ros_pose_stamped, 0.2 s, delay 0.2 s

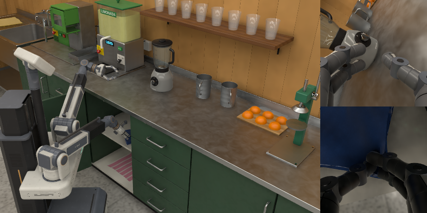R 438 431 556, 48 33 -81, 55 -84 -1, 0, tips 0 -5 143, 12 -1 143, -12 9 146. L 364 528 1032, 94 -30 -18, -30 -45 -84, 20, tips 0 19 146, 12 -18 146, -12 -18 146. Camera 628 -1809 2073, 2 87 -49, 100 -2 1
right_pose: {position: {x: 0.4382, y: 0.4311, z: 0.5559}, orientation: {x: -0.913, y: -0.270, z: -0.293, w: 0.094}}
right_gripper: {position: 0.0000}
right_thumb: {thumb_x: 0.0000, thumb_y: -0.0046, thumb_z: 0.1430}
right_index: {index_x: 0.0115, index_y: -0.0006, index_z: 0.1425}
right_middle: {middle_x: -0.0115, middle_y: 0.0087, middle_z: 0.1462}
left_pose: {position: {x: 0.3642, y: 0.5276, z: 1.0323}, orientation: {x: -0.601, y: 0.476, z: -0.602, w: 0.224}}
left_gripper: {position: 0.0198}
left_thumb: {thumb_x: 0.0000, thumb_y: 0.0191, thumb_z: 0.1456}
left_index: {index_x: 0.0115, index_y: -0.0179, index_z: 0.1465}
left_middle: {middle_x: -0.0115, middle_y: -0.0178, middle_z: 0.1462}

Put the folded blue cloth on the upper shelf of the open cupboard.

right_pose: {position: {x: 0.4346, y: 0.4301, z: 0.5485}, orientation: {x: -0.913, y: -0.270, z: -0.293, w: 0.094}}
right_thumb: {thumb_x: 0.0000, thumb_y: 0.0109, thumb_z: 0.1341}
right_index: {index_x: 0.0115, index_y: -0.0072, index_z: 0.1393}
right_middle: {middle_x: -0.0115, middle_y: -0.0081, middle_z: 0.1385}
left_gripper: {position: 0.0199}
left_thumb: {thumb_x: 0.0000, thumb_y: 0.0196, thumb_z: 0.1457}
left_index: {index_x: 0.0115, index_y: -0.0182, index_z: 0.1461}
left_middle: {middle_x: -0.0115, middle_y: -0.0186, middle_z: 0.1467}
